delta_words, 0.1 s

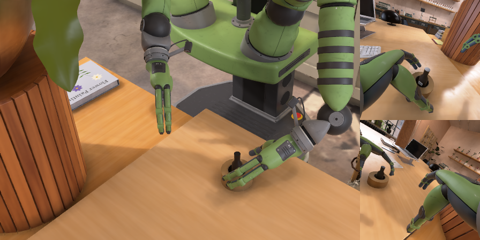R -89 834 979, 1 92 -39, 1 -39 -92, 110, tips 15 -22 143, 23 103 144, 6 103 144. L 95 899 870, -63 70 33, 56 11 82, 110, tips 15 22 143, 23 -103 144, 6 -104 144. Camera 946, -4 65 76, 100 6 0

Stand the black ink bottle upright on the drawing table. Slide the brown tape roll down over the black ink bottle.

Rt500501500i500500500m500500500 L right 34 up 51 near 19 tipaway 0 open 1t500500500i500500500m500500500
